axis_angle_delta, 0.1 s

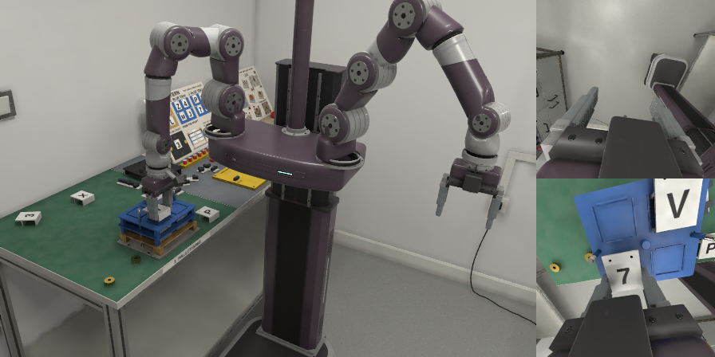R 264 -279 131, 0 -3 -100, -100 0 0, 52. L 174 528 324, 0 0 -100, 0 -100 0, 94. Base. Camera 1167 547 817, -80 -42 -43, -48 88 4

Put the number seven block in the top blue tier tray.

right position: -0.1 0.0 -0.1; rotation: -0.98 -0.08 0.19 2.6; gripper: 4.2
left position: 0.0 0.0 0.0
base: 0.0 0.0 0.0
